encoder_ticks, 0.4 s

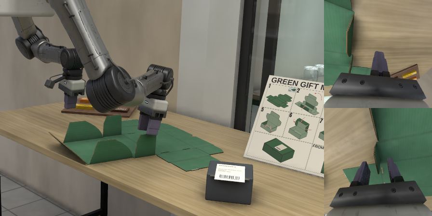R joints 13 29 -37 100 38 -102 39, 373 -212 94, -21 0 -98, 2 100 -1, 46. L joints 27 32 -84 121 31 -100 93, 235 104 117, -2 14 -99, -13 98 14, 0. Torso joints 523. Base. Camera -422 -1491 532, 54 81 -24, 84 -54 4
2195,2373,1623,3182,2476,890,2495,46,2358,2408,1089,3426,2397,913,3109,0,523,0,0,2048

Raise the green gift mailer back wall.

2189,2356,1609,3106,2454,956,2465,46,2358,2408,1089,3425,2398,913,3109,1,523,0,0,2048
